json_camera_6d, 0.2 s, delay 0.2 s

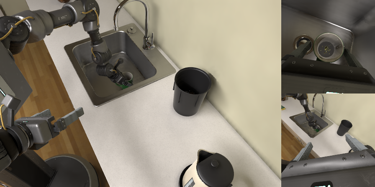R -212 53 592, 40 -32 86, 89 -7 -45, 110. L -89 -87 1359, 49 20 85, 58 65 -49, 110. Camera 1846, -1 -60 -80
{"right": {"position": [-0.212, 0.053, 0.592], "rotation": [-0.204, -0.945, -0.255, 0.892, -0.073, -0.446], "gripper": 0.110}, "left": {"position": [-0.089, -0.087, 1.359], "rotation": [0.649, -0.735, -0.198, 0.584, 0.648, -0.489], "gripper": 0.110}}

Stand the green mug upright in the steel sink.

{"right": {"position": [-0.212, 0.053, 0.592], "rotation": [-0.205, -0.945, -0.255, 0.892, -0.073, -0.446], "gripper": 0.110}, "left": {"position": [-0.098, -0.133, 1.285], "rotation": [0.649, -0.735, -0.198, 0.584, 0.647, -0.490], "gripper": 0.110}}
